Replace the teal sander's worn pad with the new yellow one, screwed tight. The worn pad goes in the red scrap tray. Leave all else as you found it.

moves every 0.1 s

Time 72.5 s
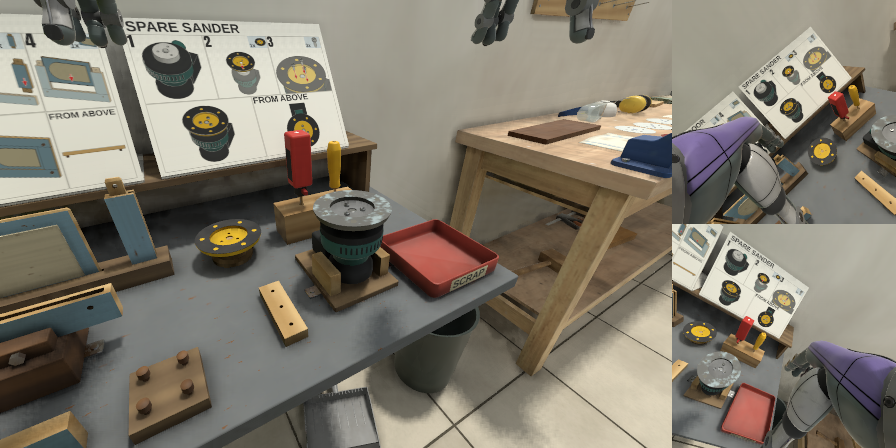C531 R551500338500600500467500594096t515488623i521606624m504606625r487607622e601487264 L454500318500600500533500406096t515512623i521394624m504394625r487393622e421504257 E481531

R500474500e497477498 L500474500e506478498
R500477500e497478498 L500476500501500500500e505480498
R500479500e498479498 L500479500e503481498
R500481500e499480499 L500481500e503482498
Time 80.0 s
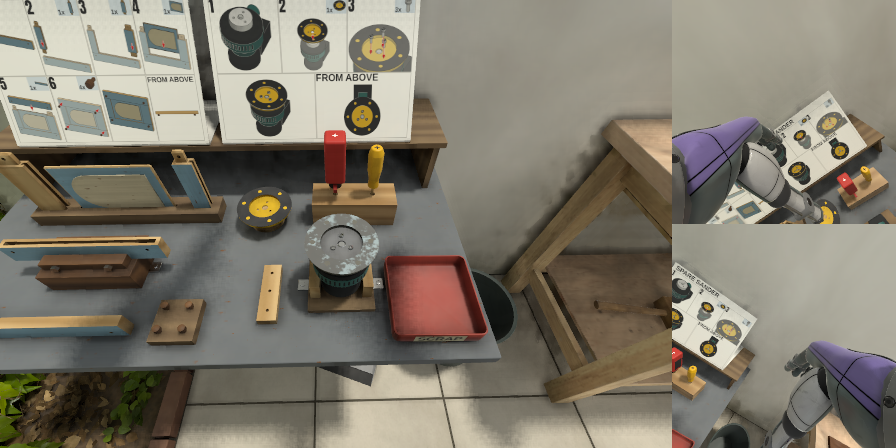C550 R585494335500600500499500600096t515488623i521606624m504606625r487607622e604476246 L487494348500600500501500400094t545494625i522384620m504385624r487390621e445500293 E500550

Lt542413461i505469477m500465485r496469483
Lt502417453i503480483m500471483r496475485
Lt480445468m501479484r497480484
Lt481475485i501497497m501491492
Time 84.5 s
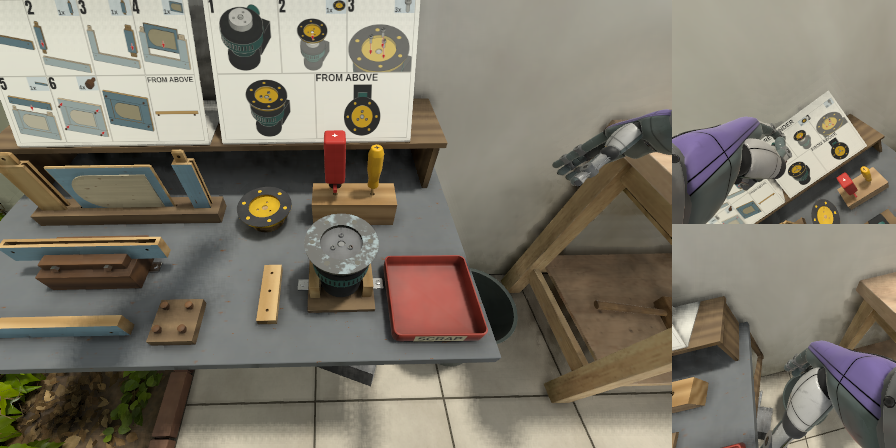C550 R602587346437577490539543581096t515488623i521606624m504606625r487607622e618552259 L487494348500600500501500400000t533422594i529390621m505460564r490462559e445500294 E500550

R410505537500486495500e466504550
R403497534502484491500e460496551
R399488530505484488500e455487551
R402481524507484486500e452480547
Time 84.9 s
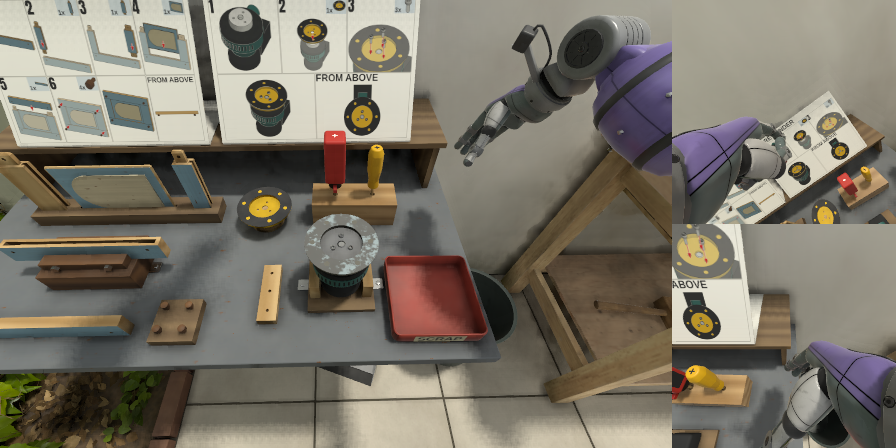C550 R557588362451584477522538590096t515488623i521606624m504606625r487607622e601551281 L487494348500600500501500400000t533422594i529390621m505460564r490462559e445500293 E500550

R408477518509485484500e451474541
R415472513512485483500e451469535
R428472507513487483500e455469525
R439473503513490484500e459469519
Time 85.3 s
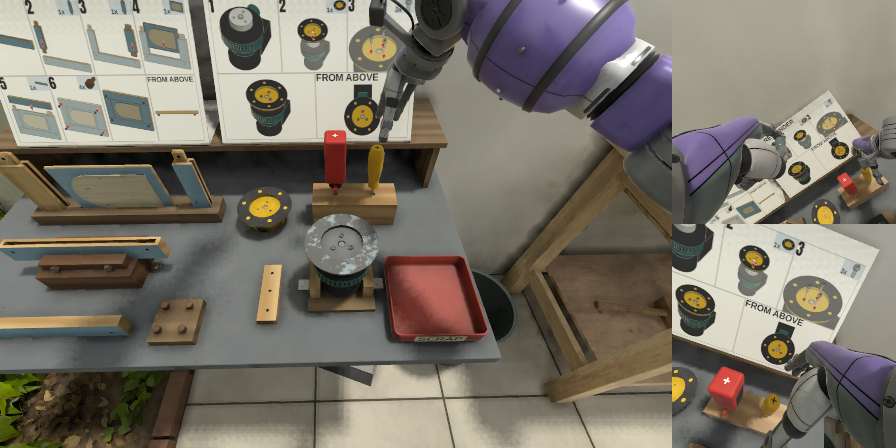C550 R521577368480596483508519598096t515488623i521606624m504606625r487607622e579538296 L487494348500600500501500400000t533422594i529390621m505460564r490462559e445500293 E500550

R451477501512492486500e465472512
R463482500510493489500e472478507
R473484500508495492500e479483504
R485493499505497495500e488491502
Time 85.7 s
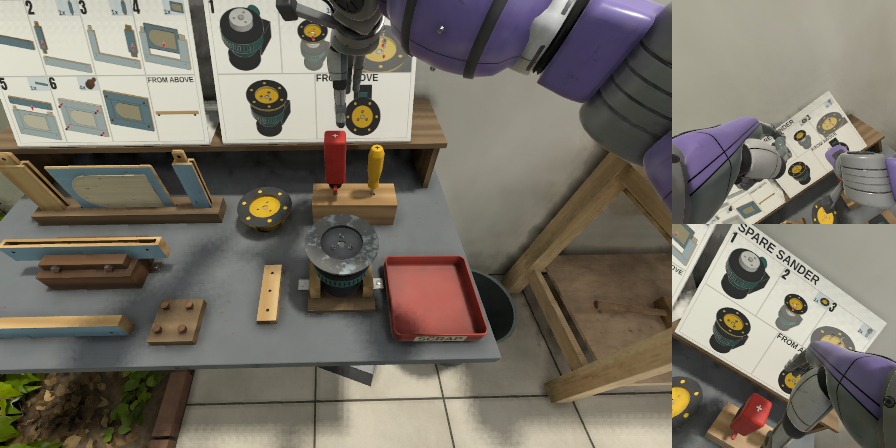C550 R504568368498600498500502600096t515488623i521606624m504606625r487607622e566528300 L487494348500600500501500400000t533422594i529390621m505460564r490462559e445500294 E500550

R494497499
hold
hold
hold
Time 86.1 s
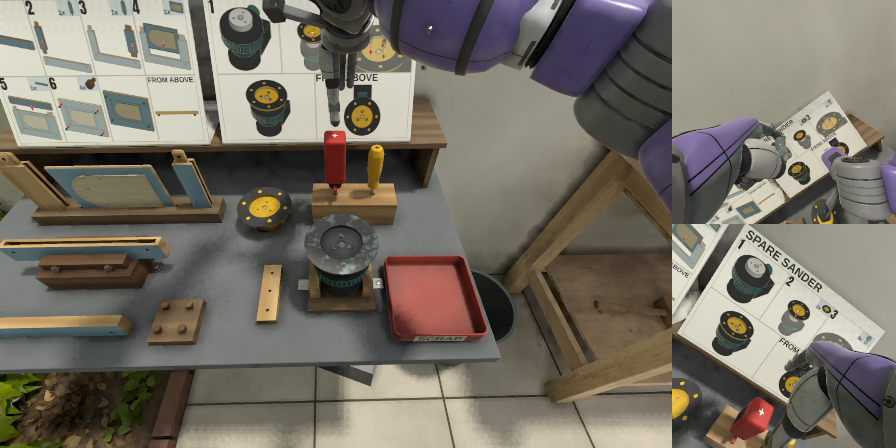C550 R502567368500600500499500600096t515488623i521606624m504606625r487607622e565527300 L487495348500600500501500400000t533422594i529390621m505460564r490462559e445500294 E500550

R500506500t500502501i500498501m500498500r500498500
R499515500t500507501i500493501m500492500r500492500
R500527501t500511501i500489501m500488500r500488500
R500535501t500512500i500487500m500488500r500488500
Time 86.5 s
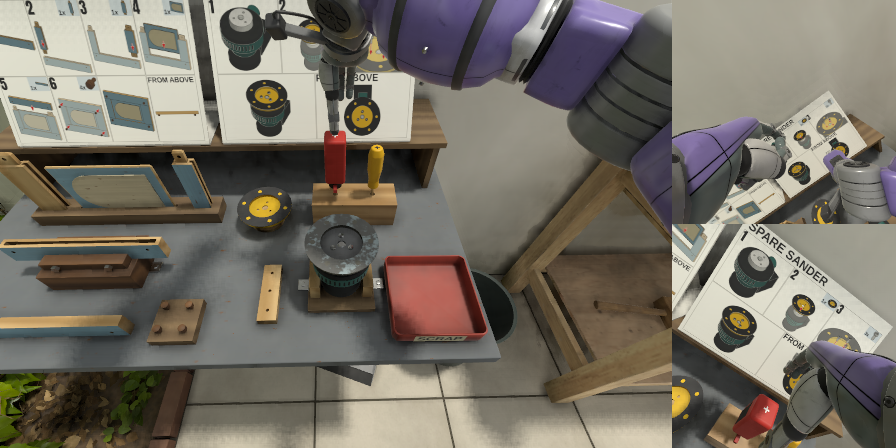C550 R502574368500600500499500600089t515495624i521598626m504599625r488599622e565530300 L487495348500600500501500400000t533422594i529390621m505460564r490462559e445500294 E500550

R500538502t500512500i500489500m500488500r500488500
R499538502501499500500t500505500i500498500m500498500r500494500
R499535500t501520500i500489501m500493500r500494500e499515499
R500531499500500500500t500504500i500496500m500496500r500497500e500512499
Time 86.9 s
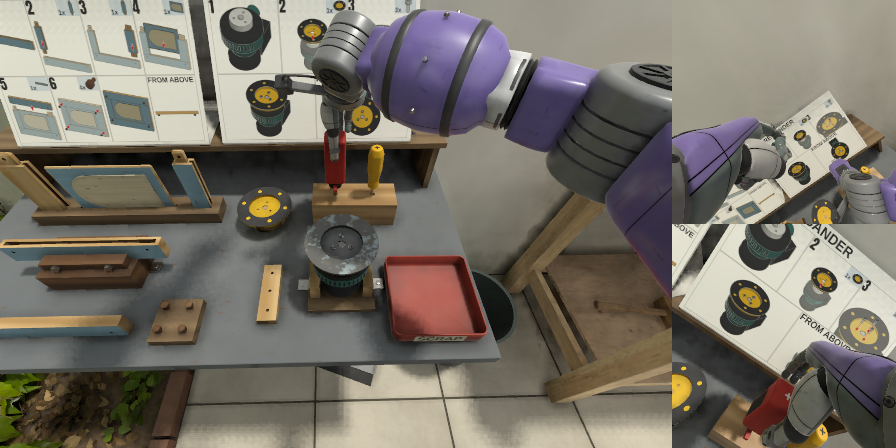C550 R502591369500600500498500600067t515507625i521589626m504590625r488588622e564539300 L487495348500600500501500400000t533422594i529390621m505460564r490462559e445500294 E500550

R501524500t500513500i500493500
R500518500t499494500i500502499
R500509500
R500503500
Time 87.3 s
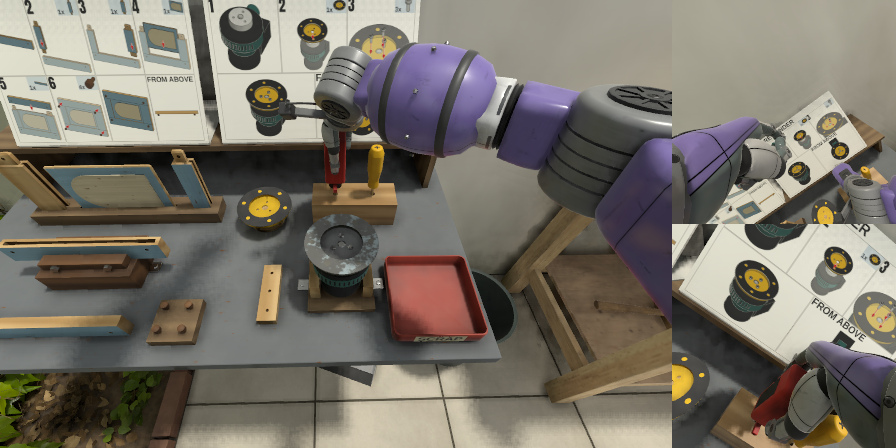C550 R502598369500600500498500600056t515513625i521584625m504586625r488586622e564542299 L487494348500600500501500400000t533422594i529390621m505460564r490462559e445500293 E500550

hold
hold
Rt500502500i500496500m500497500r500497500
Rt500504500i500494500m500495500r500495500
Rm500495500r500495500
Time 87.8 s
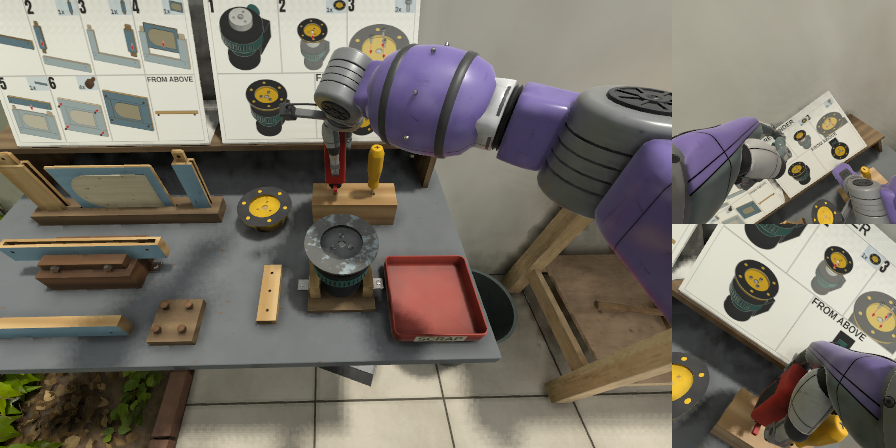C550 R502598369500600500498500600060t515509625i521584625m504584625r488585622e564542299 L487494348500600500501500400000t533422594i529390621m505460564r490462559e445500293 E500550

Rt500504500i500495500m500495500r500495500
Rt500504500i500495500m500495500r500495500
Rt500504500i500495500m500495500r500495500
Rt500504500i500496500m500495500r500495500
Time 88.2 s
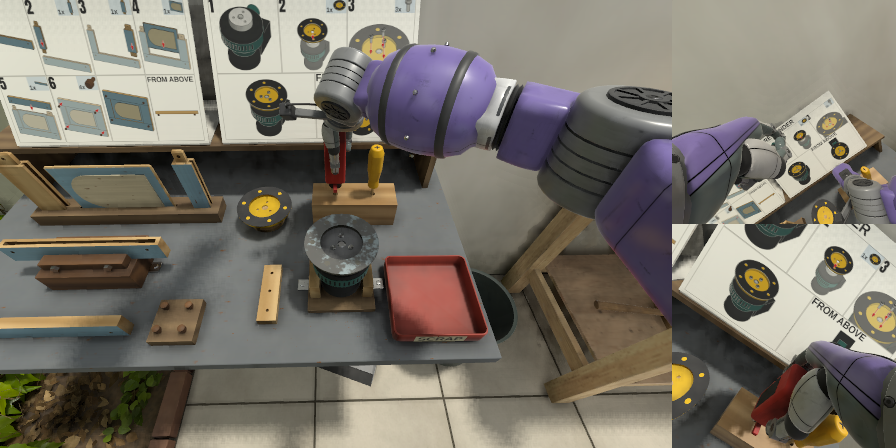C550 R502598369500600500498500600047t515515625i521576625m504577625r488577622e564542299 L487494348500600500501500400000t533422594i529390621m505460564r490462559e445500293 E500550

Rt500504500i500495500m500495500r500495500
Rt500504500m500495500r500495500
Rt500505500i500501500m500495500r500495500
Rt500501500i500499500m500499500r500495500
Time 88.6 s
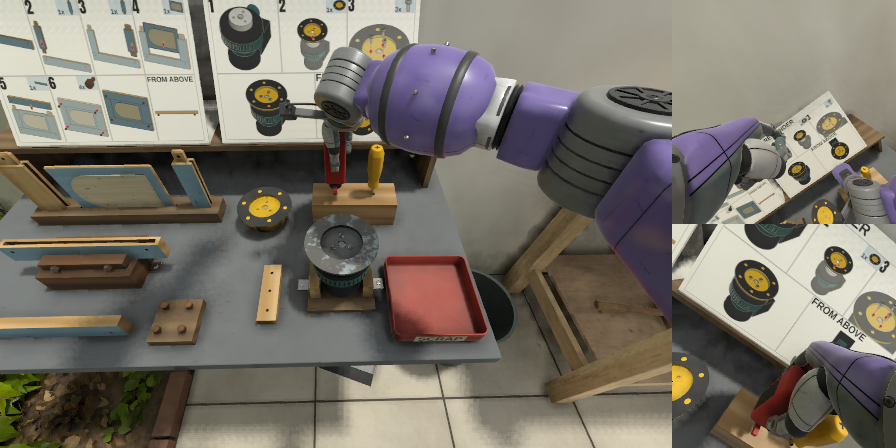C550 R502598369500600500498500600040t515518625i521573625m504572626r488571622e564542299 L487494348500600500501500400000t533422594i529390621m505460564r490462559e445500293 E500550

Rt501518496i500491498m500496498
Rt503534489i499481495m500491496
Rt505544482i499475492m500486495
Rt505541483
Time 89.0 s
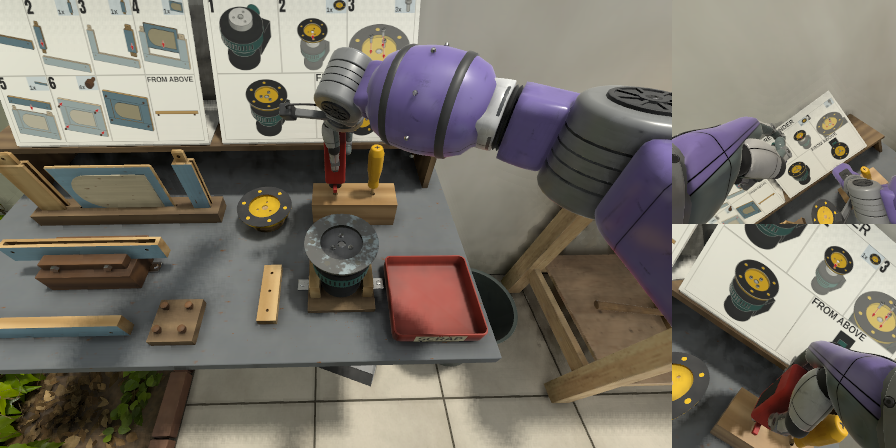C550 R502598369500600500498500600036t515522624i520573625m504573625r488568622e564542299 L487494348500600500501500400000t533422594i529390621m505460564r490462559e445500293 E500550

Rt505542483i500473492m501484495r500497500
Rt504541483r500493498
hold
hold
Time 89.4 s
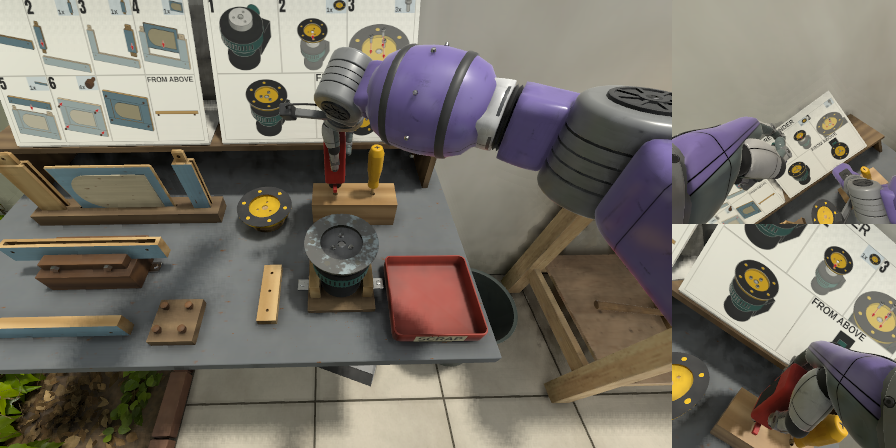C550 R502598369500600500498500600035t515522624i522573625m505573625r488563620e564542299 L487494348500600500501500400000t533422594i529390621m505460564r490462559e445500293 E500550

R500492499 L499505498501503499500
R501483498 L498512495502506498500e481513502
R501468500 L495519492504509496500e467519500
R500456501 L494526489505513495500e458524497
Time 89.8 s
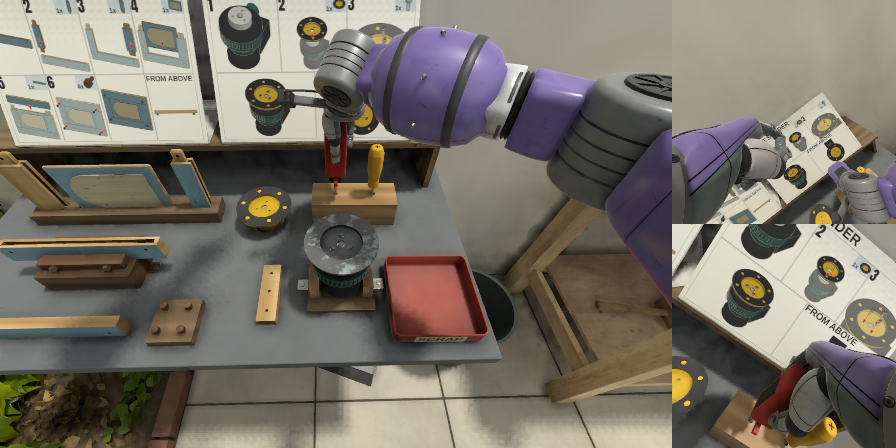C550 R503591368500600500498500600035t515522624i522572625m505573625r488562620e565539299 L486499346503600504492504400000t533422594i529390621m505460564r490462559e437505293 E500550

R500449499 L494531485505516494500e453527492
R500450493t505541483i498473491m500483494r500501501 L494536484505517494500e455533490
R501453480 L493538484505517493500e459540488
R501459467 L493537484505517493500e463543486
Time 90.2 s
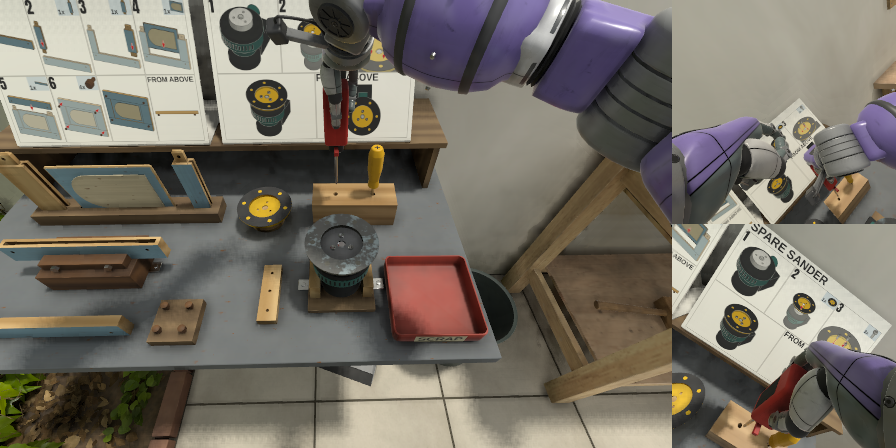C550 R503570364500600500498500600035t515522624i522572625m505573625r488562621e568528300 L484515340513599510469514406000t533422594i529390621m505460564r490462559e418520290 E500550

R502463461500499500500 L493534484506517493500e468543483
R502470456t506541483r500502500 L492536485506517494500e472546481
R502476453 L492533486506517494500
R504488450 L492536486505517494500
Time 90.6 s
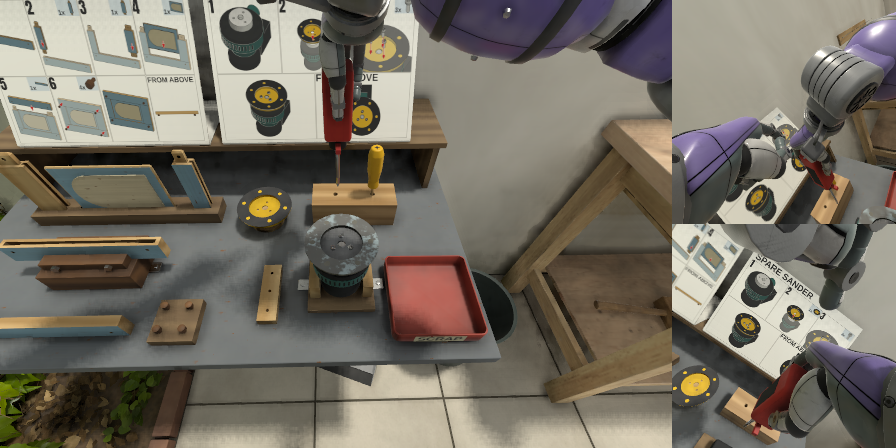C550 R504557346500600501497499600035t515522624i522572625m505573625r488564621e576522297 L481530334526596515448527419000t533422594i529390621m505460564r490462559e405539281 E500550

R505495452r500497499e515494494 L491534486506517493500
R504500455e512495495 L491534487506517493500
R502502464e507497497 L491536487506517494500
R501501477r500501501 L492537487505517494500
